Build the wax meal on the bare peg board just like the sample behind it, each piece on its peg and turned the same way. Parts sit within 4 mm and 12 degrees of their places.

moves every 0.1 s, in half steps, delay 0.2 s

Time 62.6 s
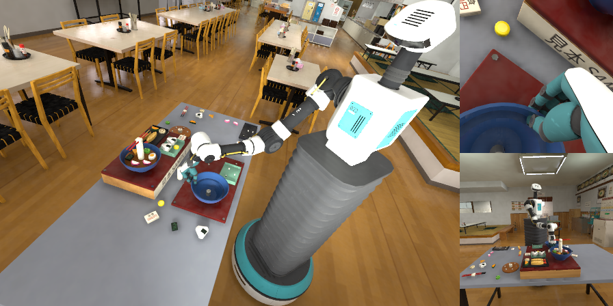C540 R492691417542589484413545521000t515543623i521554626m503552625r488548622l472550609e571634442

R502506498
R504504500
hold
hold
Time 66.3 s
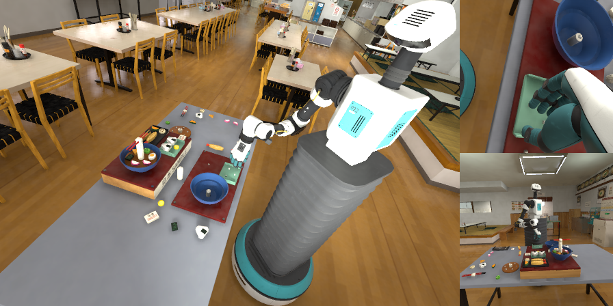C540 R550682450523593530445538425025t515527625i521566625m504567625r488568622l472570609e616641496

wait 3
R498498496
R496500496
hold
hold
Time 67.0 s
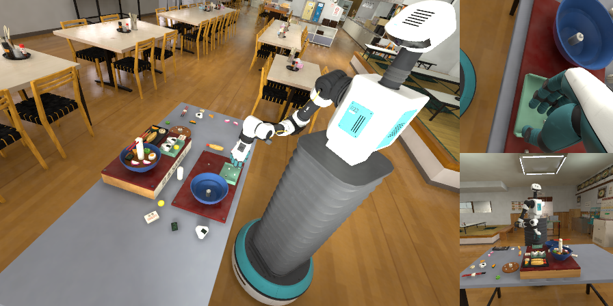C540 R549682450523593530445538425025t515527625i521566625m504567625r488568622l472570609e615641496

hold
B499499500
B497497501
B494494503
B491491505
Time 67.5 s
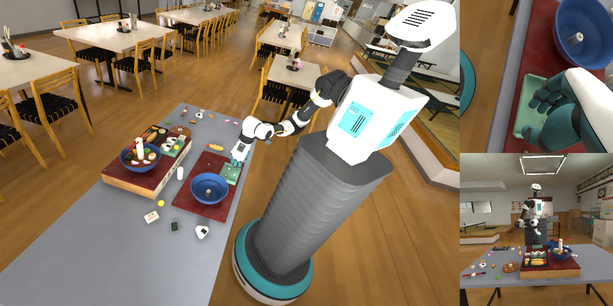C540 R549682450523592530445538425025t515527625i521566625m504567625r488568622l472570609e615641496

B488488507
B485484508
B482481509
B479479511
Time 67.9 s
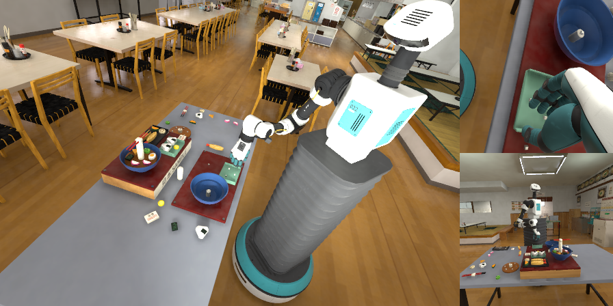C540 R550682454523592530446538425025t515527625i521566625m504567625r488568622l472570609e616641503

B476476513
B474473514
B473472514
B471470515
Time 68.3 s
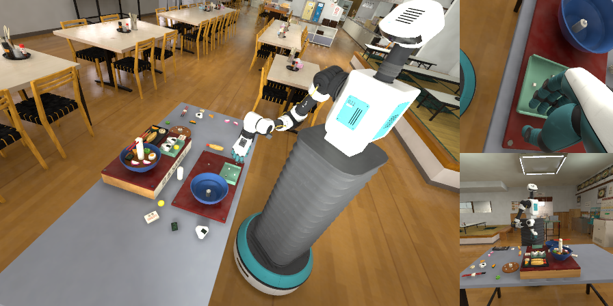C540 R552682463522592531449538423025t515527625i521566625m504567625r488568622l472570609e616641515

B469468516
B468467517
B467466518
B466465518
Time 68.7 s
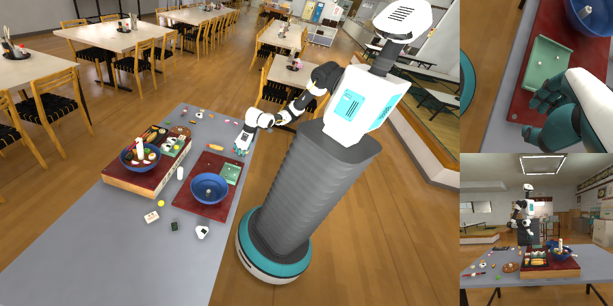C540 R555682477520592532452538421025t515527625i521566625m504567625r488568622l472570609e616641531

B465464518
B465464518
B466465518
B467465518
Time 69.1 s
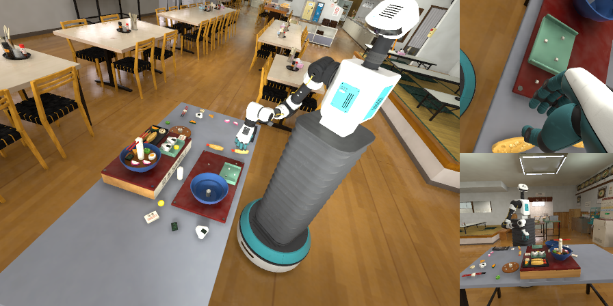C540 R557682490519592533456538419025t515527625i521566625m504567625r488568622l472570609e616641545

B467466518
B469468517
B470469516
B472471514
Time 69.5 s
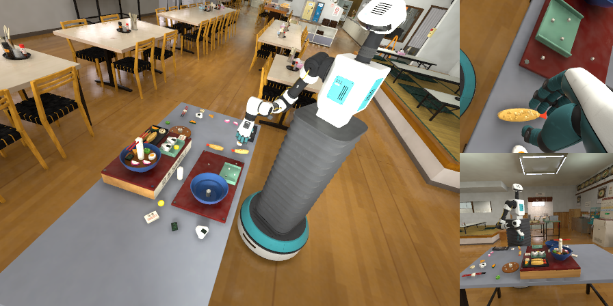C540 R558682505517593534460538416025t515527625i521566625m504567625r488568622l472570609e614641562

B473473514
B476475513
B478477511
B481480510
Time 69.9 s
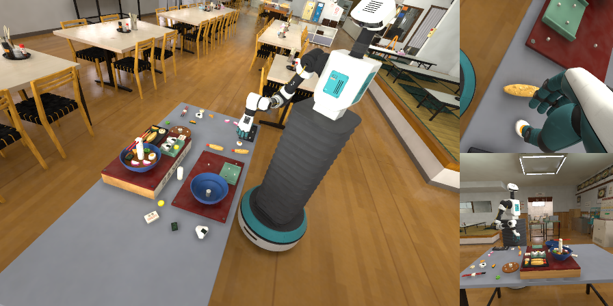C540 R559682518516593534464538415025t515527625i521566625m504567625r488568622l472570609e612641577

R500498496 B484484509
B487487507
B489489505
B493493504
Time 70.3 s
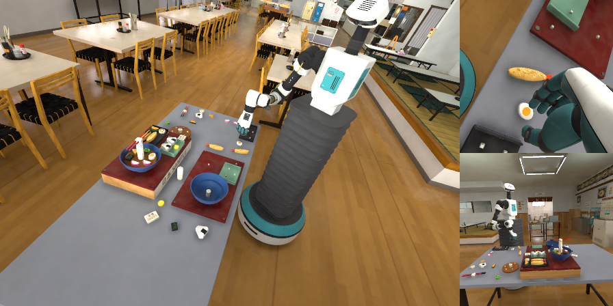C540 R558682526515593535467538414025t515527625i521566625m504567625r488568622l472570609e611641587

B496496502
hold
hold
hold
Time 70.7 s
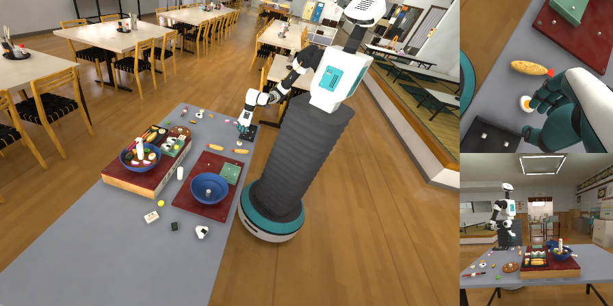C540 R559682530514593535467538413025t515527625i521566625m504567625r488568622l472570609e610641592

R506508504500496500500
R511520513500490500500
R517536523500484500500
R522550529500480502500
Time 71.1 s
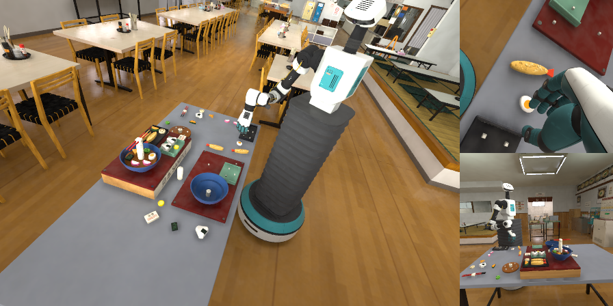C540 R559683530514593535469538413025t515527625i521566625m504567625r488568622l472570609e611640593

R524562531500478502500
R525568527500480502500
R517560517500486500500
R510552509500492500500
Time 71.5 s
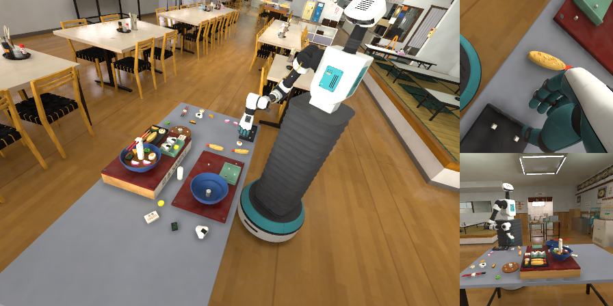C540 R562692536509593537479538410025t515527625i521566625m504567625r488568622l472570609e615639597

R502534502
R500520498
R500508496
hold
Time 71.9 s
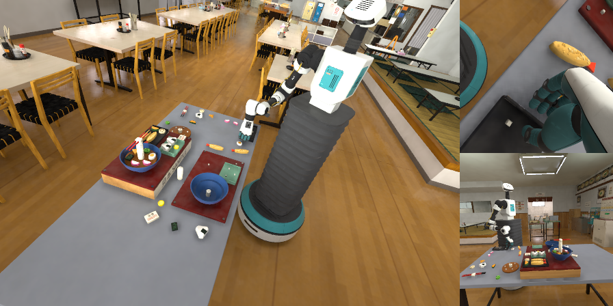C540 R565703539506593537486538408025t515527625i521566625m504567625r488568622l472570609e620640596

hold
R500496498t500506500i500496500m500496500r500495500l500495500
hold
Ri500496500m500496500r500495500l500495500
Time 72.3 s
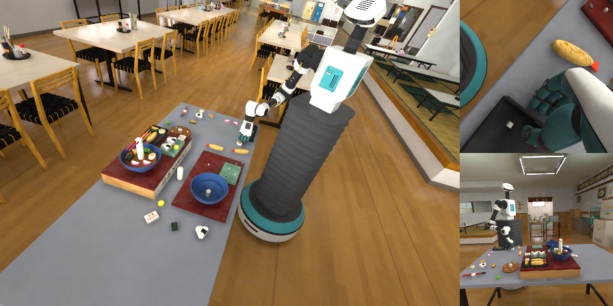C540 R565704538506593537485537408023t515527625i521566625m504566625r488567622l472569609e621640596

Rt500505500i500496500m500496500r500495500l500495500
Rt500505500i500496500m500496500r500495500l500495500
Rt500505500i500495500m500496500r500495500l500495500
Rt500505500i500495500m500495500r500495500l501495500
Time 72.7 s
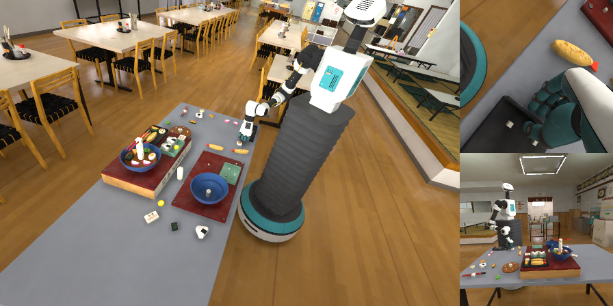C540 R565704538506593537485537408011t515534625i521560625m504561625r488560622l472562609e621640596

Rt500505500i500495500m500496500r500495500l501495500
Ri500499500m500495500r500495500l500495500
Rt500500499i500500499m500495500r500495500l500496500
Rt500502499i500498499m500499500l500496500
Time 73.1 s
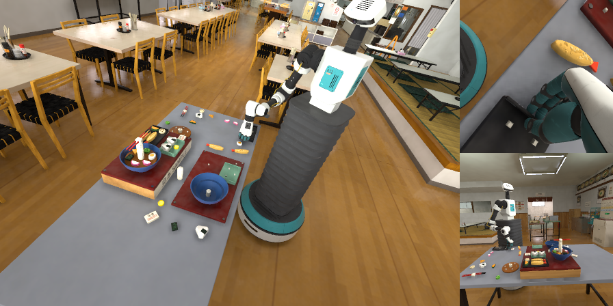C540 R565704538506593537485537408004t515538625i521557626m504556625r488555622l473556609e621640596

Rt501519493i499489497m500497498l500498500
Rt504535485i499482494m500494496
Rt506544475i499478489m501490494r501494497
Rt506542476i499478489r501493497
